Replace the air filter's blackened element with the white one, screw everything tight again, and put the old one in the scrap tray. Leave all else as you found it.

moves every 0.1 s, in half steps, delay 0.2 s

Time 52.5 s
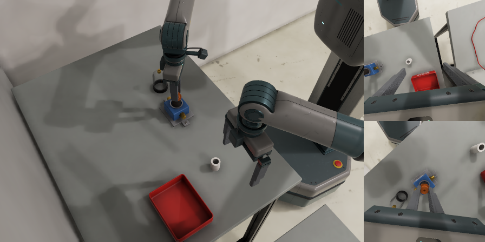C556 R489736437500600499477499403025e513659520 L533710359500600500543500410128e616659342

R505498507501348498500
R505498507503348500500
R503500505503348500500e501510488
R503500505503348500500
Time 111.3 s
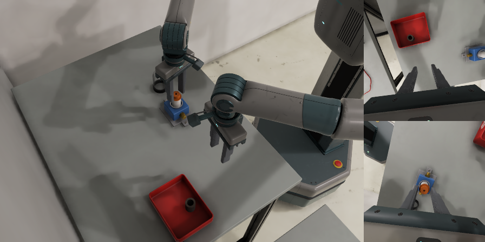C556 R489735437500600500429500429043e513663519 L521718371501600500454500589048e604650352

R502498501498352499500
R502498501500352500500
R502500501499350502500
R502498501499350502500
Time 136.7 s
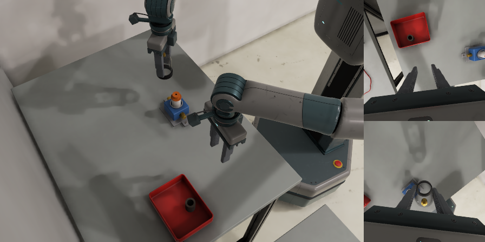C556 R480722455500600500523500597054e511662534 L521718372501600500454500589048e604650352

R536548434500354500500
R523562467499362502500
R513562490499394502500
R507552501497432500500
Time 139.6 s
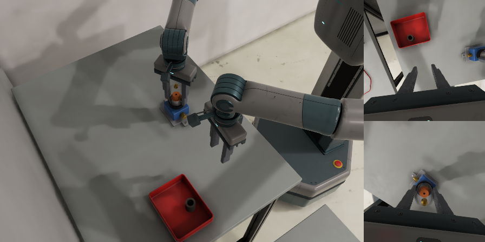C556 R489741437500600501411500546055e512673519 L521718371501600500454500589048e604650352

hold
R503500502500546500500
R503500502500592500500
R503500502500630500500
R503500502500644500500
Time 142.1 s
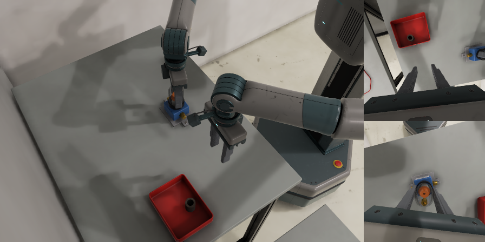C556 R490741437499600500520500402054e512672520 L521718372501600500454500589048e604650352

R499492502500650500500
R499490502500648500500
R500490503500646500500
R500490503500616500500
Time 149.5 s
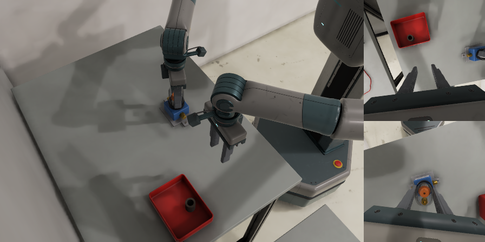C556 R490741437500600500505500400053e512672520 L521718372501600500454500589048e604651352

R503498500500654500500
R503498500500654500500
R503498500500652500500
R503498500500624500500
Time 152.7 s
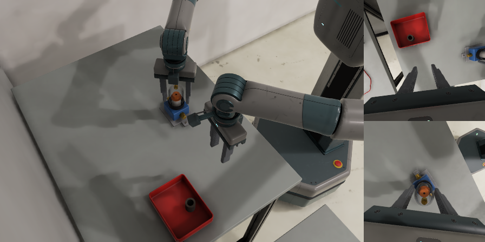C556 R490741437500600500600500494068e512674520 L521718372501600500454500589048e604651352

R502498501500354500500
R503498502500354500500
R502498501500354500500
R500498503500360500500
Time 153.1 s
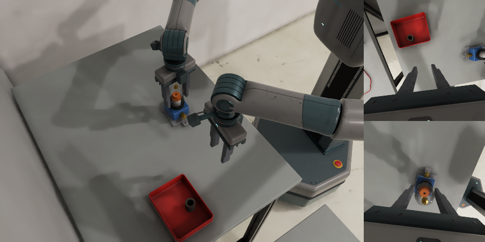C556 R490741437500600500572499569068e512674519 L521718371501600500454500589048e604651352

R499498502500386500500
R500498503500420500475
R502498501500454500500
hold
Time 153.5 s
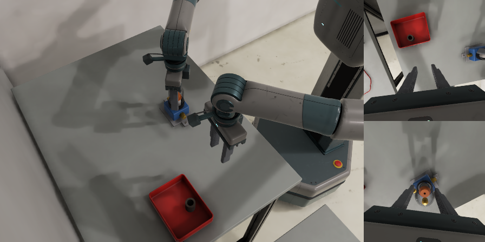C556 R490741437500600501513499599068e512675519 L521718372501600500454500589048e604651352

hold
R503498500500510500500
R502498501500552500500
R502496501500598500500
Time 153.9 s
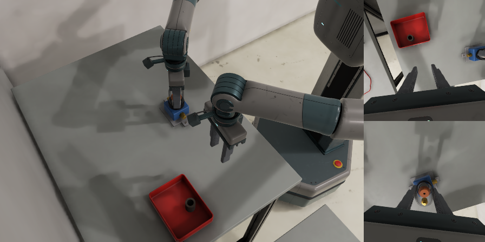C556 R490741437500600501493499600053e512675519 L521718372501600500454500589048e604651352

R502498501500632500500e502494494
R502498501500646500500
R503498500500650500500
R503498500500652500500
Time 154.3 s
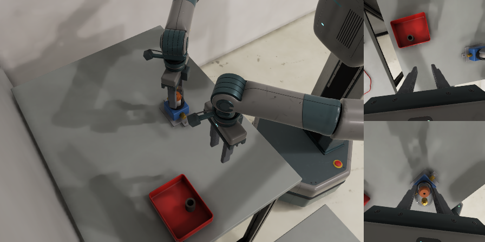C556 R490741437500600500544499590053e512674519 L521718372501600500454500589048e604651352

R503498500500652500500
R501498498500652500500
R503500500500652500500
R503500500500650500500
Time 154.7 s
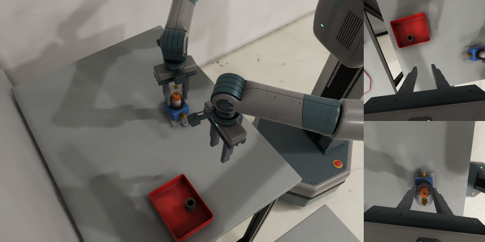C556 R490741437501600500596499526053e512673520 L521718372501600500454500589048e604651352

R502498501500650500500
R502498501500650500500
R502498501500652500500
R500498500500652500500
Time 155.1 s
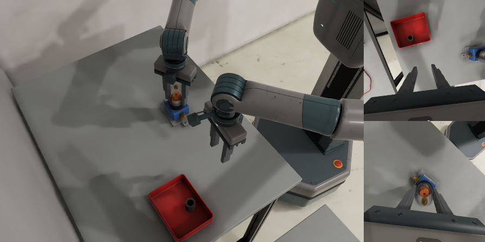C556 R490742437500600500584499445053e512673520 L521718372501600500454500589048e604651352

R500498500500652500500
R501496498500652500500
R503498500500652500500
R503498500500652500500
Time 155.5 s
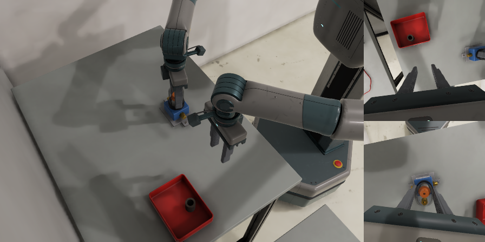C556 R490742437500600500514500401053e512673520 L521718372501600500454500589048e604651352

R503498500500650500500
R503498500500650500500
R503498500500650500500
R503498500500642500500
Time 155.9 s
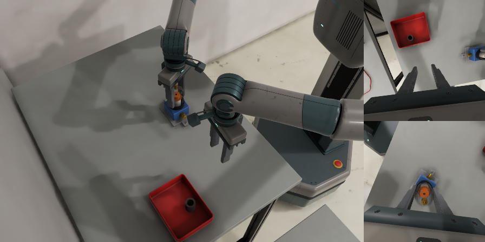C556 R490742437500600500435500424053e512672520 L521718372501600500454500589048e604651352

R503498500500600500500
R503496500500554500500
hold
R503496500500506500500
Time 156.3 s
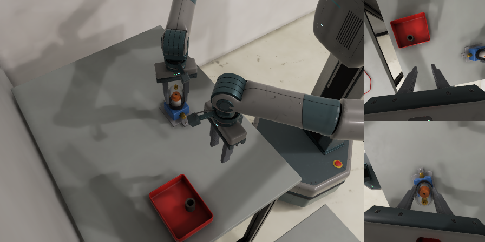C556 R489742437499600500402499482053e513672520 L521718372501600500454500589048e604651352

hold
hold
R503496500500500500515
hold
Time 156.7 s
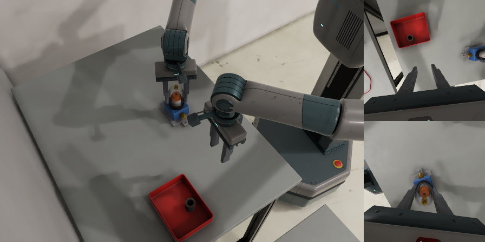C556 R489742437499600500400500491053e513672520 L521718372501600500454500589048e604651352

hold
hold
R502500504500498500500
R502500504500470500500
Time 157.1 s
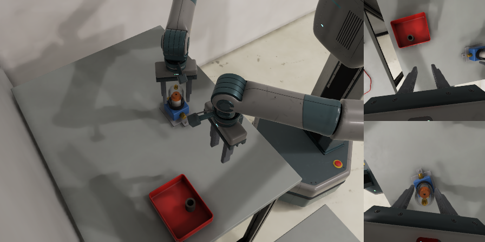C556 R490741437499600500400500491068e513671519 L521718371501600500454500589048e604651352

R502500501500426500500
R502500501500386500500
R502500501500364500500
R502498504500356500500
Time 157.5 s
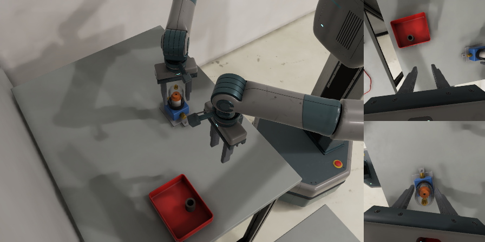C556 R490742437500600500405500469068e513672520 L521718372501600500454500589048e604651352

R502498504500354500500
R503498502500354500500
R502498501500354500500
R502498501500352500500
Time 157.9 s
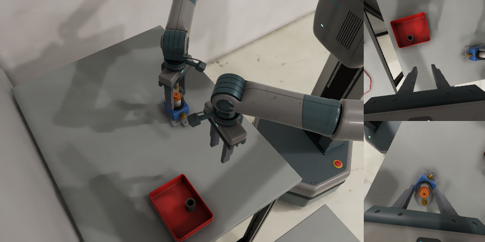C556 R490742437500600500456500410068e512673520 L521718372501600500454500589048e604651352

R502498501500352500500
R503498502500352500500
R503496502500354500500
R505496504498354499500
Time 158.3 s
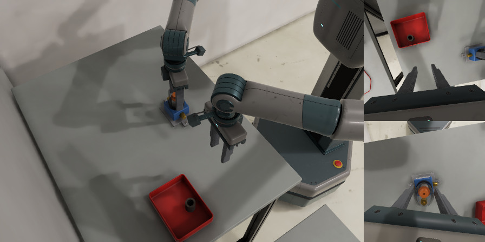C556 R490742437500600500537500407068e512674520 L521718372501600500454500589048e604651352

R503498502498354499500
R503498502498352499500
R502498501500352500500
R502498501500352500500
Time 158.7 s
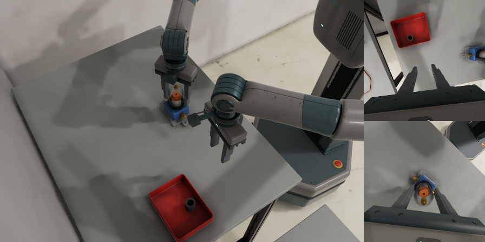C556 R490742437500600500593500464068e512674520 L521718372501600500454500589048e604651352

R502498501500354500500
R500498503500354500500
R500498503500354500500
R500498503500352500500
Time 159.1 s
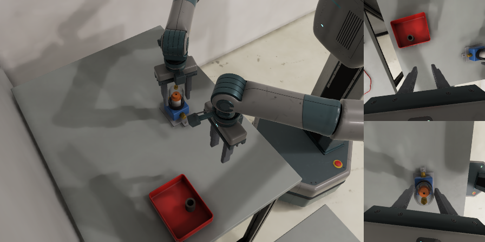C556 R490742437500600500590499545068e512675520 L521718371501600500454500589048e604651352

R500498503500354500500
R502498501500372500500
R503498502500402500475
R502498504500438500500
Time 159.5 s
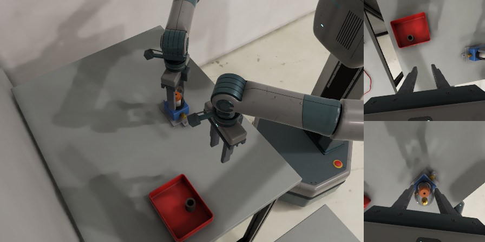C556 R490742437500600500528500596068e512675519 L521718372501600500454500589048e604651352

R502498504500468500500
hold
hold
R500498503500528500500
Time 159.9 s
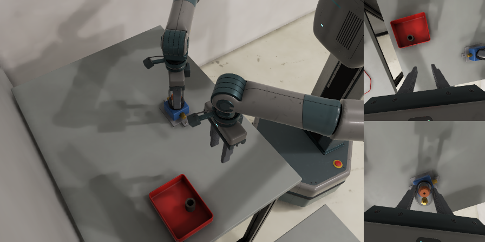C556 R490742437500600500494500600054e512675520 L521718372501600500454500589048e604651352

R500498503500572500500
R500498503500610500500e502494494
R500498503500632500500
R500498503500640500500
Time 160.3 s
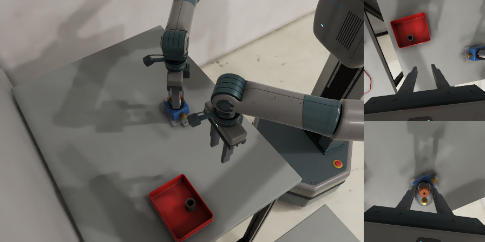C556 R490742437500600500514500599054e512676520 L521718371501600500454500589048e604651352

R500498503500642500500
R502498504500642500500
R502498504500642500500
R502498504500644500500
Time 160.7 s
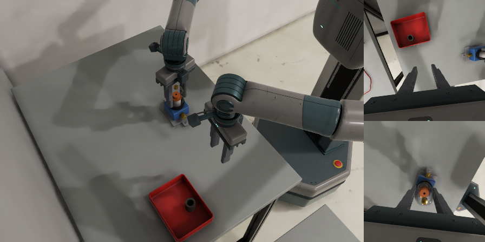C556 R490742437500600500579500561054e512674520 L521718371501600500454500589048e604652353

R502498504500644500500
R502498504500644500500
R502498504500642500500
R503500502500642500500
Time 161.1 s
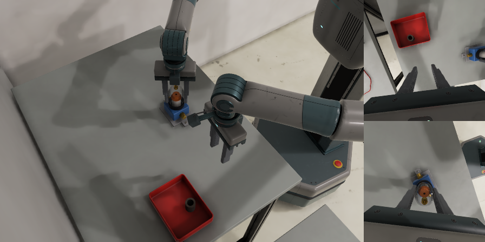C556 R490742437500600500599500485054e512674520 L521718371501600500454500589048e604652353

R503500502500642500500
R503500502500642500500
R503500502500642500500
R503500502500642500500
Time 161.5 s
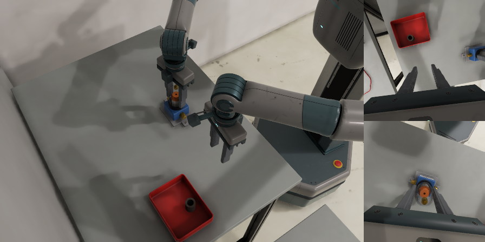C556 R490742437500600500558500419054e512674520 L521718372501600500454500589048e604652353

R503500502500644500500
R503500502500632500500
R503500502500616500500
R503500502500594500500
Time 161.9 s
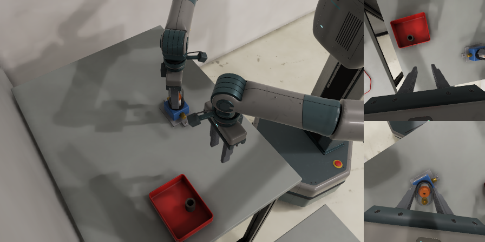C556 R489742437500600500492500400054e512673520 L521718372501600500454500589048e604652353

R503500502500574500500
R504500501500554500500
R504500501500540500500
R504500501500526500500
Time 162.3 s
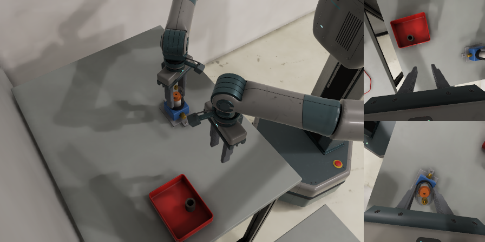C556 R489742437500600500436500423054e512673520 L521718372501600500454500589048e604652353

hold
hold
hold
hold
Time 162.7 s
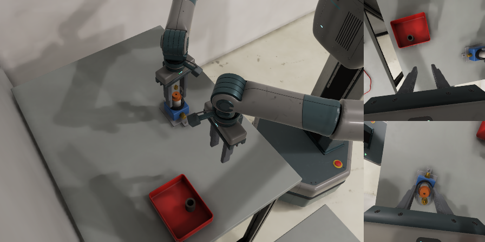C556 R489742437500600500426500433054e512673520 L521718372501600500454500589048e604652353

R503500500500514500500
R503500500500524500500
R504498501500528500500
R504498501500524500500
R504498501500516500500
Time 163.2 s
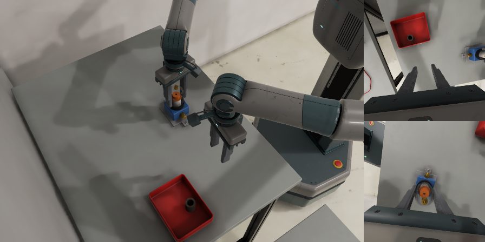C556 R489742437500600500422500437054e512673520 L521718372501600500454500589048e604652353

hold
hold
hold
R503498502500500500500
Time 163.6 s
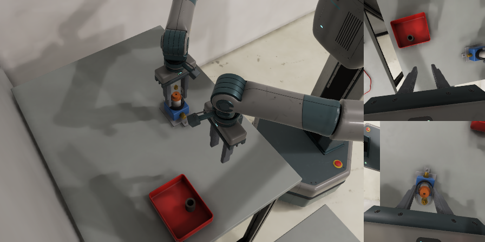C556 R489742437500600500417500444054e512673520 L521718372501600500454500589048e604652353

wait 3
R503498502500500500515
R503498502500500500514
hold
hold
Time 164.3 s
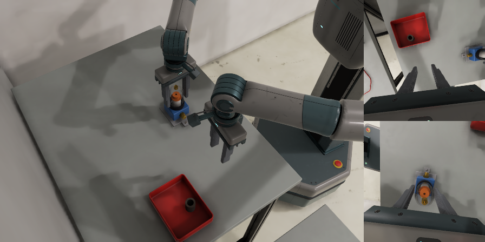C556 R490742437500600500417500444069e512673520 L521718372501600500454500589048e604652353

R500496500
R503478500500504500500
R504454498
R504416498
R503382500500502500500
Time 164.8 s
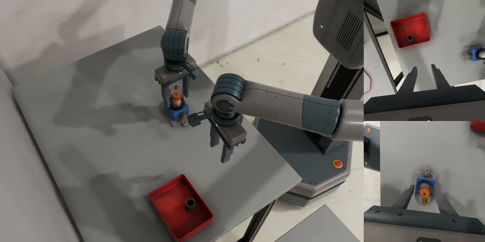C556 R490742437500600501417500444068e513672520 L521718372501600500454500589048e604652353

R503372505
R502380517
R504404546
R506426581
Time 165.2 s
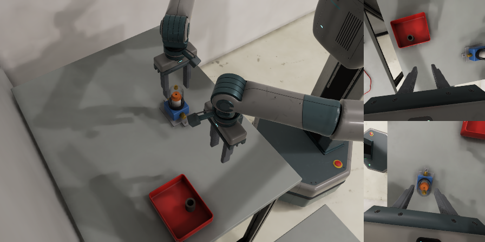C556 R490726437500600500416500446068e514664519 L521718372501600500454500589048e604652353

R507452617
R510472643
R514488654
R520496650
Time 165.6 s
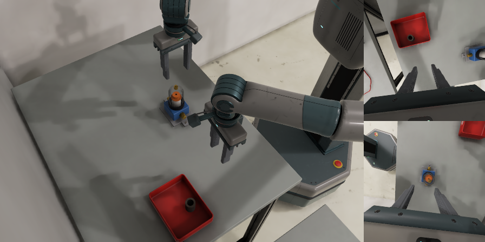C556 R490712447499600500416500446068e513657529 L521719371501600500454500589048e604652353

R519496624
R514496592
R510496556
hold
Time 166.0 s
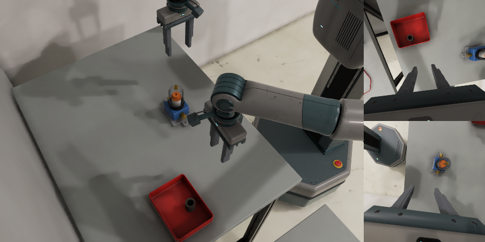C556 R492711471499600500416499446068e513657553 L521718372501600500454500589048e604652353

hold
R503498502500500500500
hold
hold
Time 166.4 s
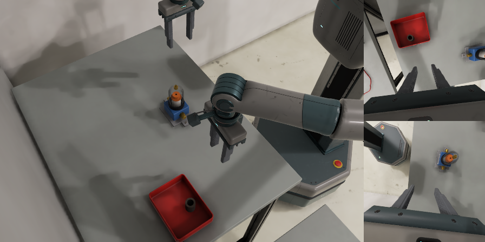C556 R493711477500600500416500446068e513658559 L521718372501600500454500589048e604652353

hold
hold
hold
hold
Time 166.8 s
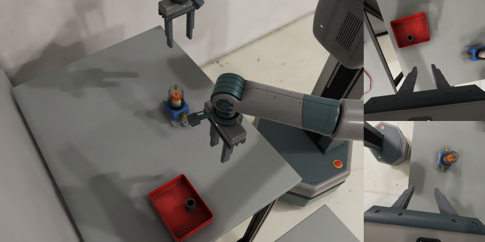C556 R493711478500600500416500446068e514658559 L521718372501600500454500589048e604652353

hold
hold
hold
hold
